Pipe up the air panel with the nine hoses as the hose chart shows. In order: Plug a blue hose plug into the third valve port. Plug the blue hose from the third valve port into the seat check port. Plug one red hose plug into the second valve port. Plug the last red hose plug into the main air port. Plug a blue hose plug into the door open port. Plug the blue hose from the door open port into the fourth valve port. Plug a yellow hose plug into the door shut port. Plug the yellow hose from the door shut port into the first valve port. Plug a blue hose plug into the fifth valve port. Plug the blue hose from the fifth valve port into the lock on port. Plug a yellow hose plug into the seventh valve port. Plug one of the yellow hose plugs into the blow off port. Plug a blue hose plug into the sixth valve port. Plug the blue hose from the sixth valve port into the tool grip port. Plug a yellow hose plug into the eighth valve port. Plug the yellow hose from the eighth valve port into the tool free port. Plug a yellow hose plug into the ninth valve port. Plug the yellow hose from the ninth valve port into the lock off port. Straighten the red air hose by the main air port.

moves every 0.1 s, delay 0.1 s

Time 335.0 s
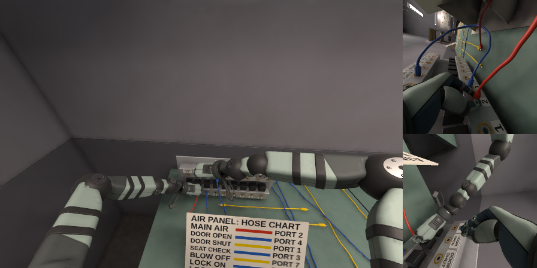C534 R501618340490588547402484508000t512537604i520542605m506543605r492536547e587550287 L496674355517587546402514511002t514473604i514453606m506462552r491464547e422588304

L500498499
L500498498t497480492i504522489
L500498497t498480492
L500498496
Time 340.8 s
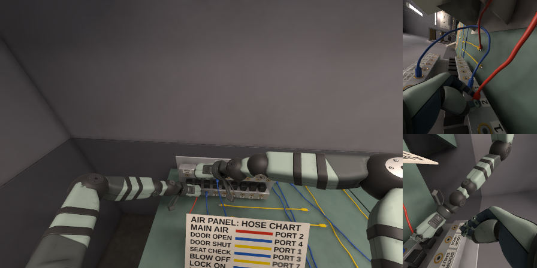C534 R501618339490588547402484508000t512537604i520542605m506543605r492536547e587549285 L496673353517587547402514510003t513473604i514453606m506462552r491464547e421588302

hold
L500499497
hold
L500499499
hold
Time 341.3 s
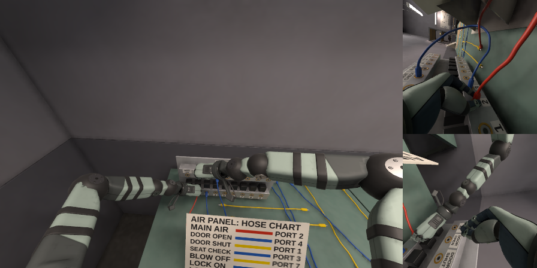C534 R501618339490588547402484508000t512537604i520542605m506543605r492536547e587549285 L496673353517587547402514510003t514473604i514453606m506462552r491464547e421588303

hold
hold
L500499499
hold
hold
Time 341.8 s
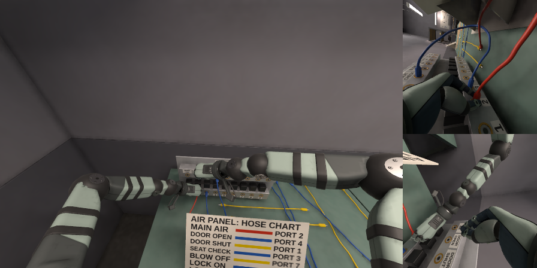C534 R501618339490588547402484508000t512537604i520542605m506543605r492536547e587550286 L496673353517587547402514510003t514473604i514453606m506462552r491464547e421588303

hold
Lt503484494i502515494
Lt501494498i501505498
Lt500501500i501500500
Li500499500
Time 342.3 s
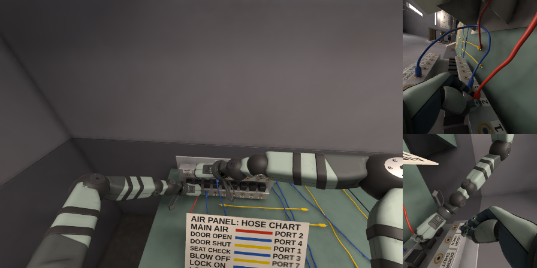C534 R501618339490588547402484508000t512537604i520542605m506543605r492536547e587550286 L496673354517587547402514510004t514474604i513452606m506462552r491464547e421588303

Lt500501500
Lt500501500i499500500
Lt501503500i500498500
Lt500507500i500492499m500501502r500501502
Lt499508500i499488499m500501503r500502505
Lt498505500i499491499m500501507r501502506
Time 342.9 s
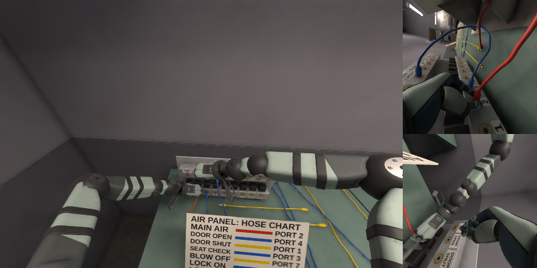C534 R501618339490588547402484508000t512537604i520542605m506543605r492536547e587550286 L496673354517587547402514510011t514479604i513447606m506463553r491465547e421588303

Lt499501500m500499506r501501505
Lm500500505r500500504
Lm500500504r500500503
Lm500500502
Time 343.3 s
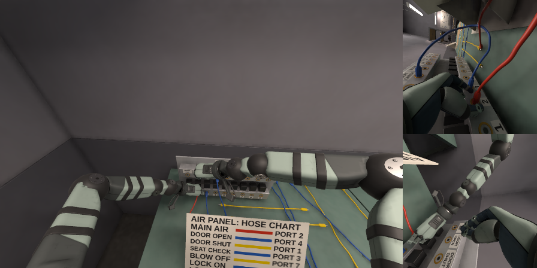C534 R501618339490588547402484508000t512537604i520542605m506543605r492536547e587550286 L496673354517587547402514510018t513482604i512440605m506463559r492466553e421588303

Li500501500m500500502
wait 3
L500499497
L500500492499501501500
L499500488498502501500
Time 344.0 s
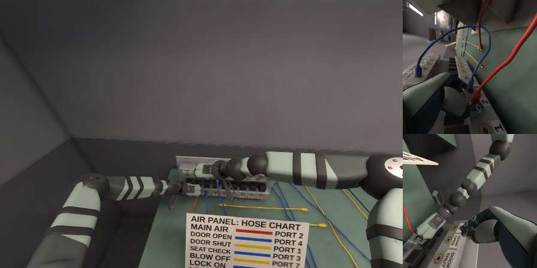C534 R501618339490588547402484508000t512537604i520542605m506543605r492536547e587550286 L496673353517587547402514510017t513482604i512440605m506463562r492466555e421588303

L499500490498503501500
L499500492499503501500
L499500494499503501500
L499501494498502501500
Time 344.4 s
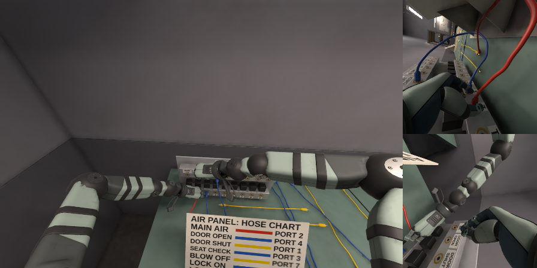C534 R501618339490588547402484508000t512537604i520542605m506543605r492536547e588550286 L496674349518588544402513514017t513482604i512440605m506463562r492466555e420586303

L499501494498502501500
L499500493498503501500
L499500493498503501500
L499501493498503501500
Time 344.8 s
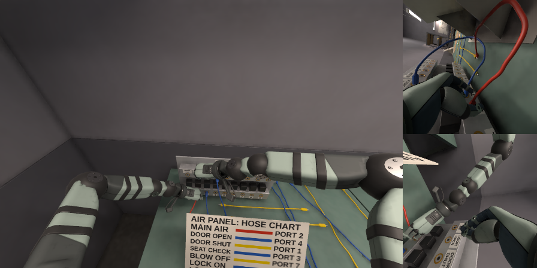C534 R501618339490588547402484508000t512537604i520542605m506543605r492536547e587550286 L495674347518590541402512517017t513482604i512440605m506463562r492466555e420586303

L499501493498503501500
L499501494498503502500
L499501494498503502500
L499501494498503501500
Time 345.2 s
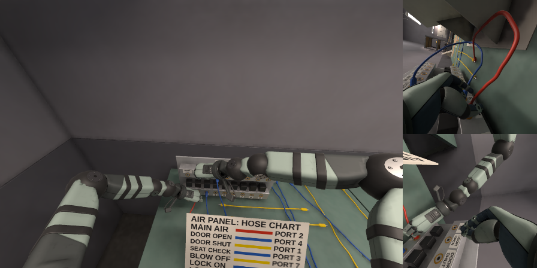C534 R501618339490588547402484508000t512537604i520542605m506543605r492536547e588550286 L495675345518591537403511521017t513482604i512440605m506463562r492466555e421585303

L499501494498503501500
L499501494498503501500
L499501494498503501500
L498501494498503502500
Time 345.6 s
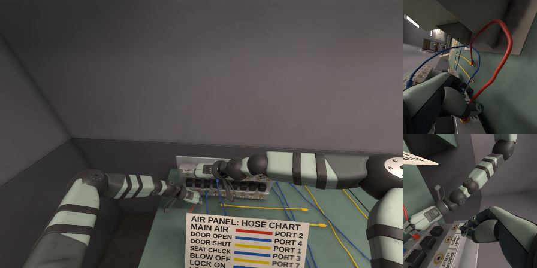C534 R501618339490588547402484508000t512537604i520542605m506543605r492536547e587550286 L494676342518593533404510525017t513482604i512440605m506463562r492466555e422584304

L498501494498504502500
L498502494498504501500
L498502494498503501500
L498502494498503502500
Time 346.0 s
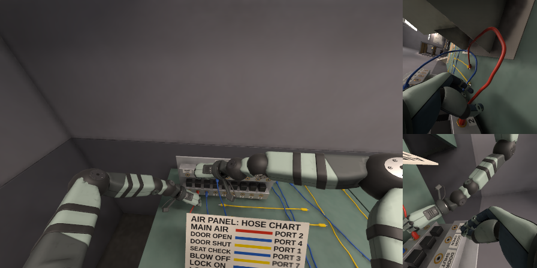C534 R501618339490588547402484508000t512537604i520542605m506543605r492536547e587550286 L493677340518594530405509530017t513482604i512440605m506463562r492466555e422584304

L499502495498503502500
L499502495498504501500
L498503495497504501500
L498502495498503502500
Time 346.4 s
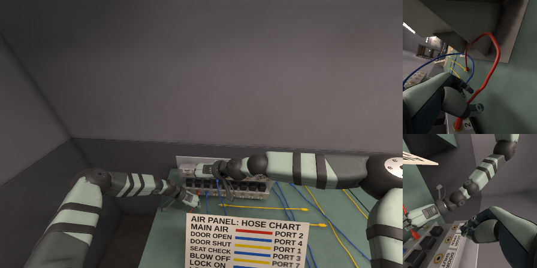C534 R501618339490588547402484508000t512537604i520542605m506543605r492536547e587550286 L493678338517595526406508534017t513482604i512440605m506463562r492466555e424584305

L498502496498503502500
L499501497
hold
hold
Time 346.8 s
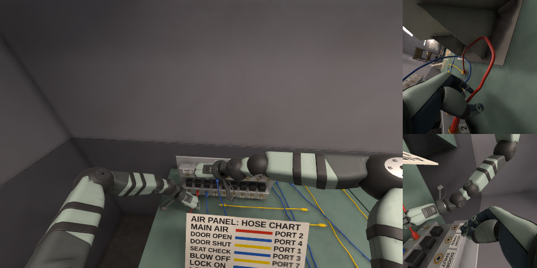C534 R501618339490588547402484508000t512537604i520542605m506543605r492536547e587550286 L492679337516596523408507538017t513482604i512440605m506463562r492466555e425583305

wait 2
Lt500497500i500502500
Lt500495500i500504500
hold
Lt500495500i500504500
Lt499496500i500504500
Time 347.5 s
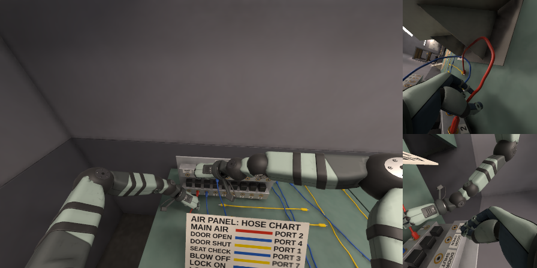C534 R501618339490588547402484508000t512537604i520542605m506543605r492536547e587550286 L492679337516596523408507537011t513477604i513444605m506463562r492466555e425584305

Lt499496500i500504500
Lt500496500i501504500
Lt500496500i500504500
Lt500495500i500504500
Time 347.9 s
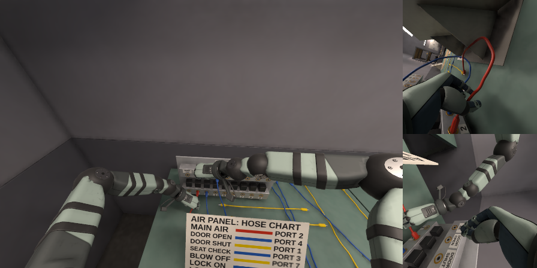C534 R501618339490588547402484508000t512537604i520542605m506543605r492536547e587550286 L492679337516596523408507537005t512473605i513448605m506463562r492466555e425583305

Lt500495500i500504500
Lt500495500i501504500
Lt500495500i500504500
Lt500495500i501504500
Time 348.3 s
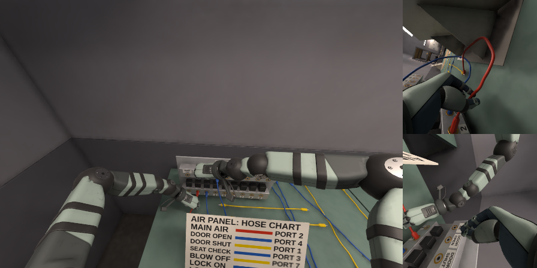C534 R501618339490588547402484508000t512537604i520542605m506543605r492536547e587550286 L492679337516596523408507537000t513468605i513452605m506463562r492466555e425583305

Li500504500
Lt500494500i501505500
Lt500494499i501505499
Li501507498
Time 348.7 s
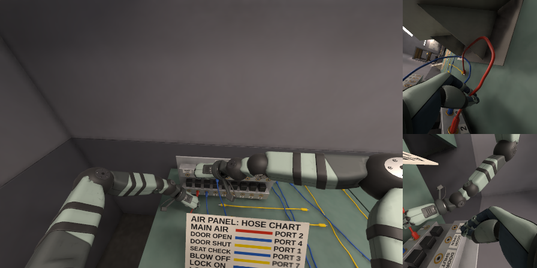C534 R501618339490588547402484508000t512537604i520542605m506543605r492536547e588550286 L492679337516596523408507537000t512464606i514454606m506463562r492466555e425583305

Lt501492498i501508498
Lt501488496i502513495m500500498r500500498
Lt501487496i502513495m500500497
Lr500500497
Lm500500497
Lm500500497r500500498
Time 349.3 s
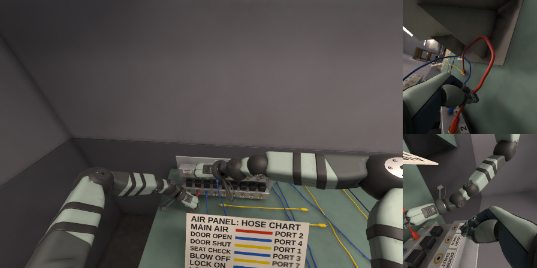C534 R501618339490588547402484508000t512537604i520542605m506543605r492536547e588550286 L492679337516596523408507537000t512462605i514456606m505463559r492466552e425583305

Lr500500498
Lm500500497r500500498
Lr500500498
Lm500500497r500500498
Lr500499498
Lm500500498
Lm500500498r500499499
Lm500500498r500499499
Lm500500498
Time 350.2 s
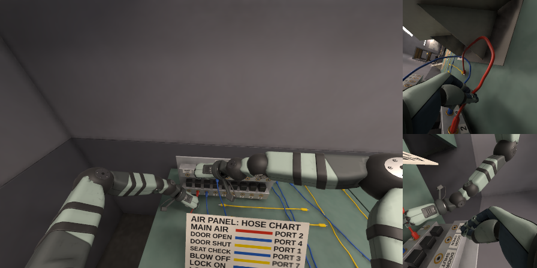C534 R501618339490588547402484508000t512537604i520542605m506543605r492536547e587550286 L492679337516596523408507537000t512462605i514456606m505462554r492465548e425583305

Lm500500498
Lr499499499
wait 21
L498499498
L496498498
L495498497499500500500
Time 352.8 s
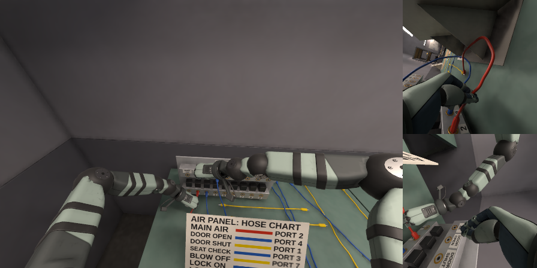C534 R501618339490588547402484508000t512537604i520542605m506543605r492536547e587550286 L491679337516596523408507537000t512462605i514456606m505462553r491464547e425583305

L495498497
L494498496499499500500
L493498495
L493499495
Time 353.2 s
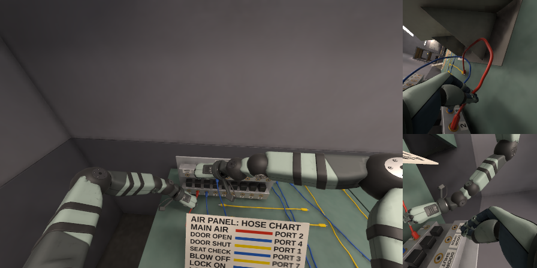C534 R501618339490588547402484508000t512537604i520542605m506543605r492536547e587550285 L490678337517596522407508537000t512462605i514456606m505462553r491464547e423583304

L500499498500500500500
hold
hold
hold
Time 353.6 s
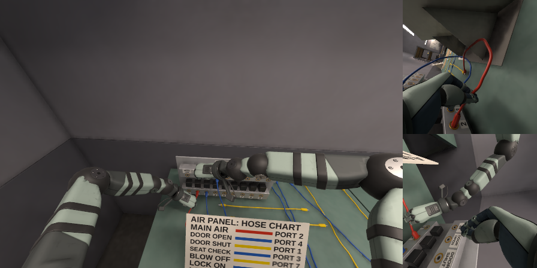C534 R501618339490588547402484508000t512537604i520542605m506543605r492536547e587549285 L489678337517596522407508536000t512463605i514456606m505462553r491464547e423582304

hold
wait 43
Lt502490497
Lt501495498i501507498m500500502r501501503
Lt501503499i500500499m500501506r500500505
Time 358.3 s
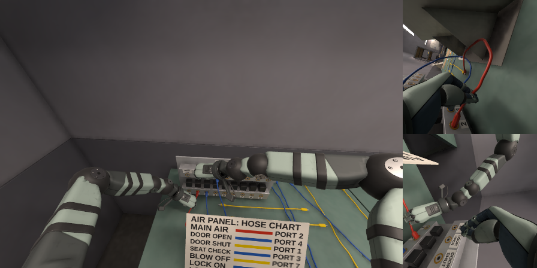C534 R501618339490588547402484508000t512537604i520542605m506543605r492536547e587549285 L489678337517596522407508536000t512463605i514456606m505462553r491464547e423582304

Lt501507500i500497500r501502508
Lt501505499i500496500m500500505r500502506
Lt502503498i500495499m500500505
Lt500501499i499494498
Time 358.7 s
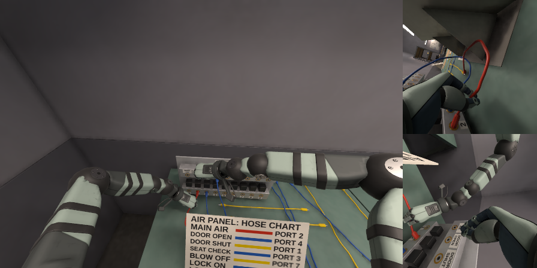C534 R501618339490588547402484508000t512537604i520542605m506543605r492536547e587550286 L489678337517596522407508536000t512468605i514456606m505463559r492466554e423582304

Li499496498r500500501
Li500498500
hold
Li500501501
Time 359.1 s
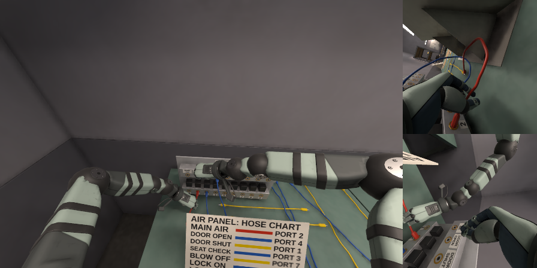C534 R501618339490588547402484508000t512537604i520542605m506543605r492536547e588550286 L489678337517596522407508536000t512469604i514451605m505463562r492466555e423582304

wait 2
Li500501500
hold
L500499499
L498499498
L496498498
L495498498500499500500
